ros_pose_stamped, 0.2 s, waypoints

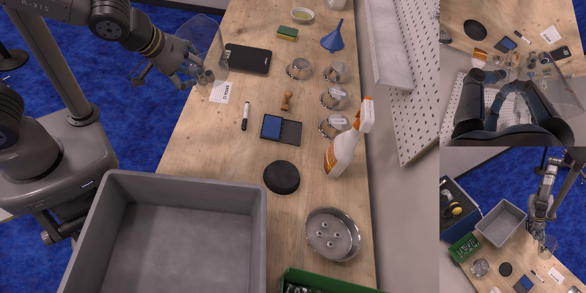R 105 424 1244, 3 64 -77, -71 56 43, 39, tips 0 -23 120, -6 0 115, 0 30 121, -13 0 119. Camera 560 204 1666, -47 31 -82, 52 85 3
pose: {position: {x: 0.1052, y: 0.4236, z: 1.2441}, orientation: {x: -0.356, y: 0.871, z: 0.306, w: 0.144}}
gripper: {position: 0.0394}
thumb: {thumb_x: 0.0000, thumb_y: -0.0233, thumb_z: 0.1202}
index: {index_x: -0.0064, index_y: 0.0000, index_z: 0.1149}
middle: {middle_x: 0.0000, middle_y: 0.0295, middle_z: 0.1213}
ring: {ring_x: -0.0127, ring_y: 0.0000, ring_z: 0.1194}

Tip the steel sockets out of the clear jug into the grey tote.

pose: {position: {x: 0.1050, y: 0.4235, z: 1.2472}, orientation: {x: -0.354, y: 0.871, z: 0.310, w: 0.143}}
gripper: {position: 0.0247}
thumb: {thumb_x: 0.0000, thumb_y: 0.0038, thumb_z: 0.1042}
index: {index_x: -0.0308, index_y: 0.0000, index_z: 0.0847}
middle: {middle_x: 0.0010, middle_y: -0.0124, middle_z: 0.0923}
ring: {ring_x: 0.0212, ring_y: 0.0000, ring_z: 0.0878}
